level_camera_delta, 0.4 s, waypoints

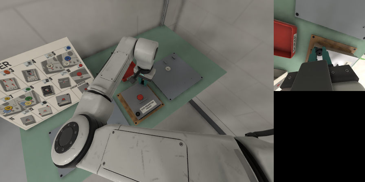R 37 486 291, 0 100 0, 88 0 -47, 21. Base. Head -34 64. Camera 538, 0 90 44, 100 0 0

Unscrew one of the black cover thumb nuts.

R500499499500425500496 B500500500
